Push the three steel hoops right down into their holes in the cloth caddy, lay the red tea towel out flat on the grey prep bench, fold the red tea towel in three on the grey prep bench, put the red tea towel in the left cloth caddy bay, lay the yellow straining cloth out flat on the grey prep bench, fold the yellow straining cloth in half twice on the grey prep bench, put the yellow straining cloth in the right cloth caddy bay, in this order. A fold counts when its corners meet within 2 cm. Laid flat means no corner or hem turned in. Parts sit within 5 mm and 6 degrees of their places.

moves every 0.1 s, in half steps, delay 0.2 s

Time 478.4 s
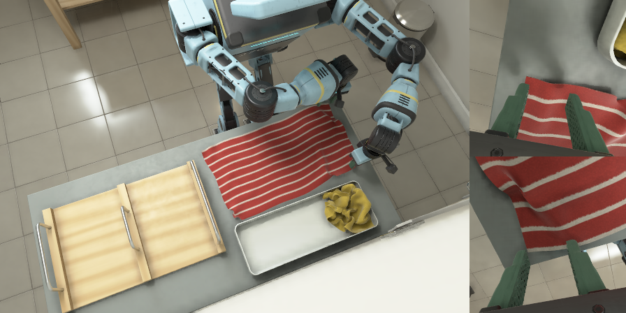C569 R600796416500600500404500473042e532735380 L625796355500600501409500459042e652739427

R499516502 L502516501
R500510500 L502512501
R498508499 L501508503
L499504502
hold
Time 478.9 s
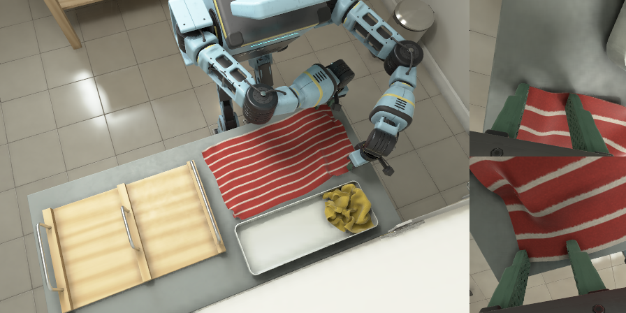C569 R600803416500600500404500472042e532738380 L625803356500600500409500459042e652742427

R500504500499502502495 L500504500500500500495
hold
R501504498500500500500
hold
hold
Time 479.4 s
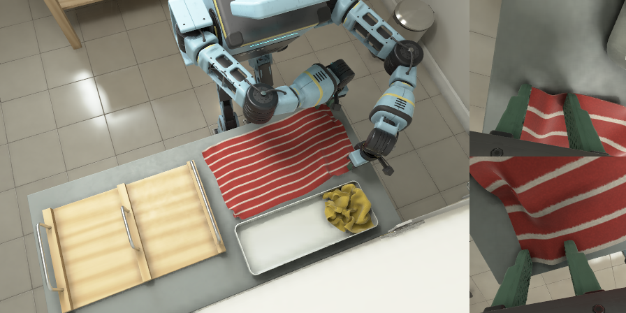C569 R600803416500600500404500473037e532738381 L625803356500600500409500459037e652742428

R500504500500500500495 L500504500500500500495
hold
hold
hold
R500504500500500500494 L502504501502500501494
hold
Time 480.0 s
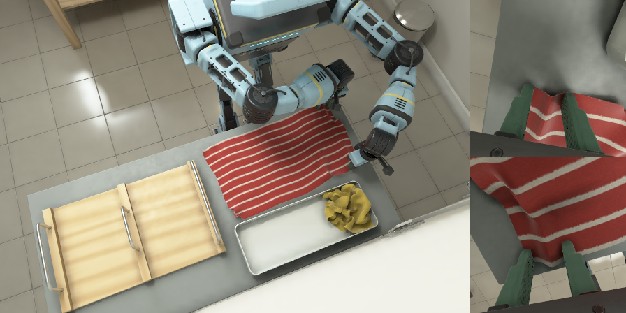C569 R600803416500600500404500473032e532738380 L625803356500600500409500459032e652742428

hold
hold
R500504500502500501495 L500504500500500500496
hold
R499504497500500500500
hold
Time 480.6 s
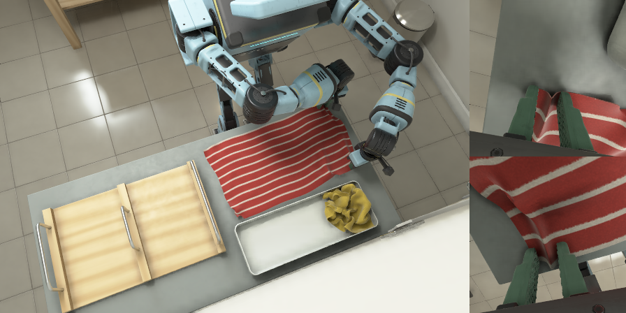C569 R600803416500600500404500473022e532738380 L625803356500600500409500459022e652742428

hold
R500504500
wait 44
R500504500500500500495 L500504500500500500494
hold
hold
hold
